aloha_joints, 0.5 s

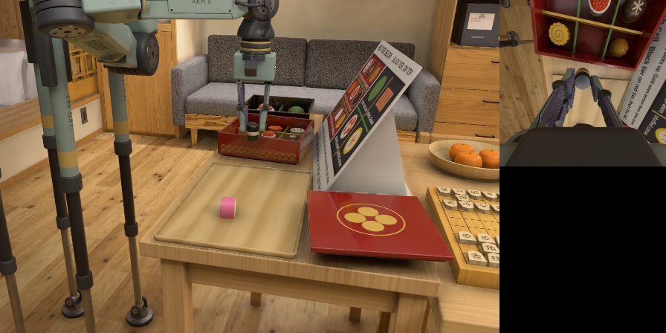R joints 88 109 -77 126 113 -90 -55, 566 -130 862, 0 -1 -100, 100 9 0, 27. Torso joints 558. Base. Camera 751 -1067 1133, -18 91 -37, 98 21 2
[1.538, 1.894, -1.337, 2.207, 1.965, -1.565, -0.951, 0.22, 0.558, 0.000, 0.000, 0.000]

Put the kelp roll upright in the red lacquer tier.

[1.389, 1.890, -1.389, 2.245, 1.933, -1.508, -0.617, 0.22, 0.556, 0.000, 0.000, 0.000]
